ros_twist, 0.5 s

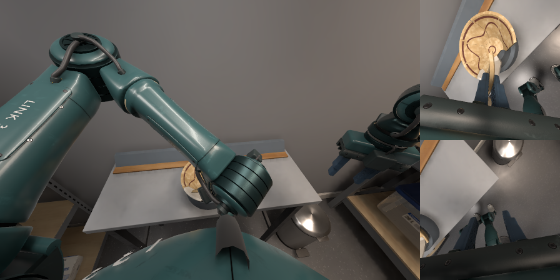R 367 -330 211, 0 0 -100, -34 -94 0, 47. L 311 25 184, 46 23 -86, -68 -52 -51, 7. Base. Head 6 42. Camera 112 9 532, 74 8 -67, 11 -99 0

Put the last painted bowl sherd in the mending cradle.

right_twist: {linear: {x: 0.000, y: 0.000, z: 0.000}, angular: {x: 0.00, y: 0.00, z: 0.00}}
right_gripper: {position: 0.047}
left_twist: {linear: {x: 0.006, y: -0.047, z: -0.085}, angular: {x: 0.21, y: -0.13, z: -0.20}}
left_gripper: {position: 0.000}
cmd_vel: {linear: {x: 0.000, y: 0.000}, angular: {z: 0.000}}
head: {pan: 0.00, tilt: 0.00}
